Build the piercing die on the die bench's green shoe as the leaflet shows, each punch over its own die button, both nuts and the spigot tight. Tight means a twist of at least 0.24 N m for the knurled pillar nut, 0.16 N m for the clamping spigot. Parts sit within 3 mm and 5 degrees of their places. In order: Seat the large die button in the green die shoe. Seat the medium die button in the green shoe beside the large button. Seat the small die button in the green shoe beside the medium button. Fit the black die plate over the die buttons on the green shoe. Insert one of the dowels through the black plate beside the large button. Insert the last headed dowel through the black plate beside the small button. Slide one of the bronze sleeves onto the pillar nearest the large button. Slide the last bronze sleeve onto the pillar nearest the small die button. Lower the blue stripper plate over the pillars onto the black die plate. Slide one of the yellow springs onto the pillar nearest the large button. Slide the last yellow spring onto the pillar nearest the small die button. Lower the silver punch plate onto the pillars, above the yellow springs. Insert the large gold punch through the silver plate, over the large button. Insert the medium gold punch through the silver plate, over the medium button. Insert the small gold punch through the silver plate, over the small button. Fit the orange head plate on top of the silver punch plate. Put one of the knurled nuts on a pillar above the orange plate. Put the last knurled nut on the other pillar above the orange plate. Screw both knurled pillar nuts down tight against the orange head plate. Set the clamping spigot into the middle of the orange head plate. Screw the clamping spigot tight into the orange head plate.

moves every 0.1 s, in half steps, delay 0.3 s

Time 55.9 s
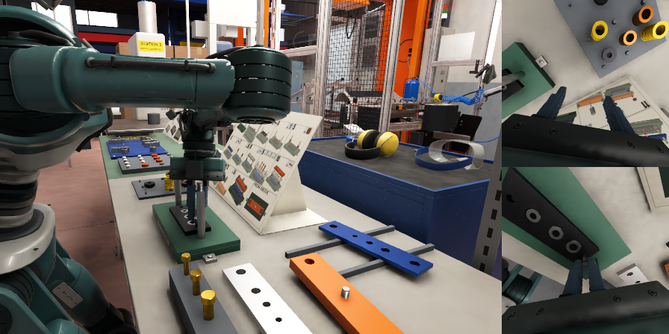C515 R476570408498596471600500493012e506500358 L468559485499600501531500595067e412495534

R500510500
hold
hold
hold
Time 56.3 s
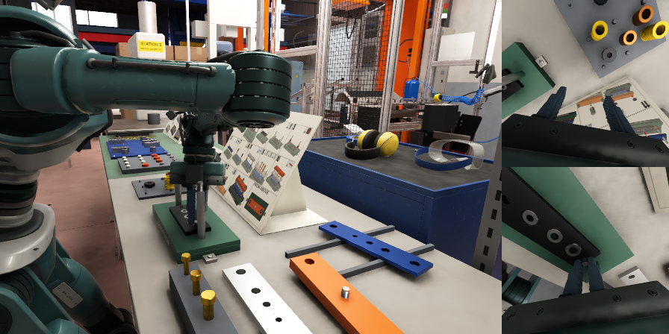C515 R476572408498596471600499493012e506502358 L468559485499600501531500595067e412495534

R500500500500500500513
hold
hold
hold
hold
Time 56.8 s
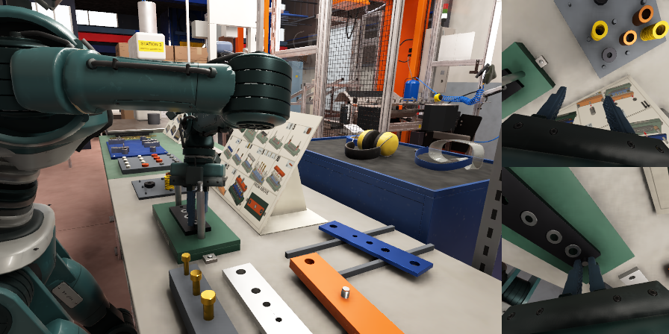C515 R476572408498596471600499493017e506502358 L468559485499600501531500595067e412495534

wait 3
R500492500
R500476500
R500450500
R500420500
R500402500e496442493
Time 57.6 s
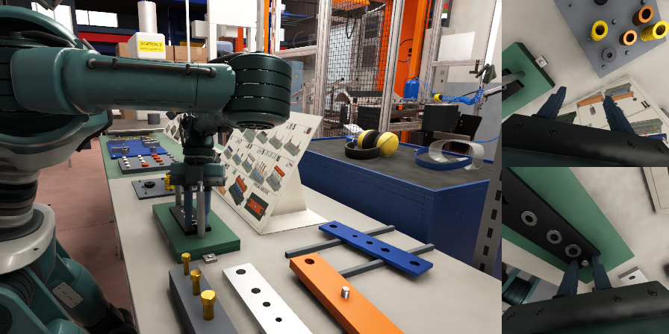C515 R476572408498596471600499493025e506502358 L468559485499600501531500595067e412495534

R500394500 Le500496500
R500394496500510500500
R501404490500528500500
R504434472498546501503
